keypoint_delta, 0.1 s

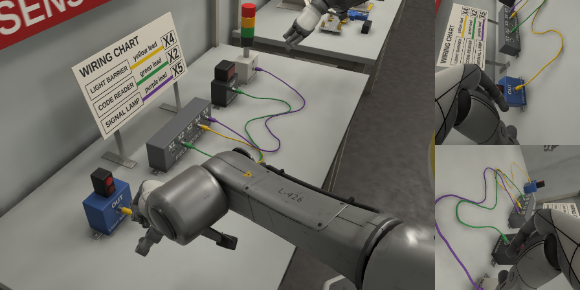R 251 569 1263, -49 84 25, -46 0 -89, 12, tips 16 31 122, 18 71 123, 7 47 80, -11 44 71. L -131 539 425, -49 87 -3, 5 0 -100, 12, tips 16 -31 122, 18 -71 124, 7 -47 80, -11 -44 71. Camera 731, 0 62 78, 100 0 0

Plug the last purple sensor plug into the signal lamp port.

done
